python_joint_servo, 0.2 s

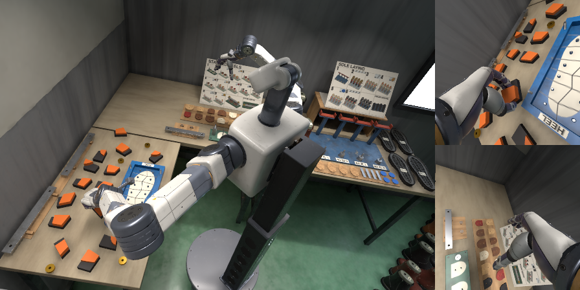R joints 72 62 -43 112 -112 95 -141, 538 -317 377, 0 0 -100, 100 0 0, 96, tips 15 -12 123, 21 106 124, 4 106 125, -13 107 122, -28 104 102. L joints 55 107 -92 119 44 -23 52, 361 508 99, 0 0 -100, -99 -13 0, 32, tips 15 -20 124, 24 -65 125, 7 -69 125, -10 -42 56, -22 -42 51. Torso joints 758. Camera -276 712 1066, 43 -59 -68, -70 -70 16
right.servo_j([1.258, 1.083, -0.743, 1.957, -1.962, 1.655, -2.461])
right.gripper.move(0.096)
right.move_thumb(0.015, -0.012, 0.123)
right.move_index(0.021, 0.106, 0.124)
right.move_middle(0.004, 0.106, 0.125)
right.move_ring(-0.013, 0.107, 0.122)
right.move_little(-0.028, 0.104, 0.102)
left.servo_j([0.959, 1.874, -1.609, 2.082, 0.775, -0.402, 0.905])
left.gripper.move(0.032)
left.move_thumb(0.015, -0.020, 0.124)
left.move_index(0.024, -0.065, 0.125)
left.move_middle(0.007, -0.069, 0.125)
left.move_ring(-0.010, -0.042, 0.056)
left.move_little(-0.022, -0.042, 0.051)
torso.move(0.758)

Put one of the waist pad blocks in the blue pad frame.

left.servo_j([0.804, 1.879, -1.493, 2.066, 0.965, -0.281, 0.623])
left.gripper.move(0.017)
left.move_thumb(0.016, -0.038, 0.120)
left.move_index(0.023, -0.057, 0.123)
left.move_middle(0.006, -0.061, 0.122)
left.move_ring(-0.011, -0.042, 0.056)
